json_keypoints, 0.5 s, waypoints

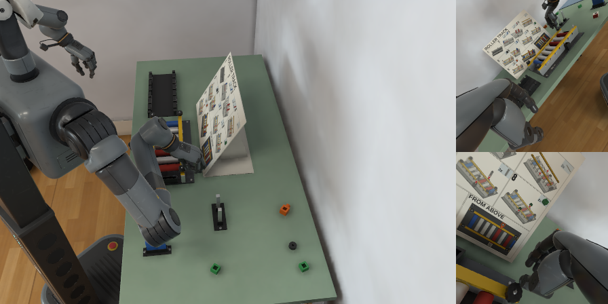R 390 -214 861, 0 0 -100, 64 -77 0, 16, tips 22 30 124, 25 63 125, 6 63 125, -13 40 67. L 408 414 954, 1 -1 -100, -50 86 -1, 14, tips 17 -25 124, 25 -67 125, 6 -44 75, -13 -41 66. Base. Camera -230 -932 1932, 52 46 -72, 67 -74 1
{"right": {"points": [389.6, -213.3, 981.4, 377.9, -199.9, 861.3, 401.2, -227.7, 861.5], "thumb": [21.7, 30.0, 123.9], "index": [24.9, 62.8, 124.6], "middle": [5.6, 62.8, 124.6], "ring": [-13.1, 40.1, 66.8]}, "left": {"points": [407.5, 415.2, 1074.0, 399.8, 429.0, 953.8, 416.8, 399.9, 954.2], "thumb": [16.8, -25.5, 123.8], "index": [25.4, -67.4, 125.1], "middle": [5.6, -44.0, 74.5], "ring": [-13.2, -40.7, 66.0]}, "base": [0.0, 0.0, 0.000]}

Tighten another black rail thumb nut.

{"right": {"points": [376.6, -181.6, 996.0, 348.7, -178.7, 876.0, 404.4, -185.5, 876.0], "thumb": [18.6, 20.3, 123.5], "index": [25.8, 71.9, 124.6], "middle": [5.6, 72.4, 124.6], "ring": [-13.4, 40.6, 67.1]}, "left": {"points": [409.2, 416.2, 1073.8, 401.5, 429.9, 953.6, 418.7, 400.4, 954.0], "thumb": [16.7, -25.1, 124.1], "index": [25.3, -67.5, 125.1], "middle": [5.6, -44.0, 74.6], "ring": [-13.3, -40.7, 66.2]}, "base": [-0.1, 0.0, 0.001]}
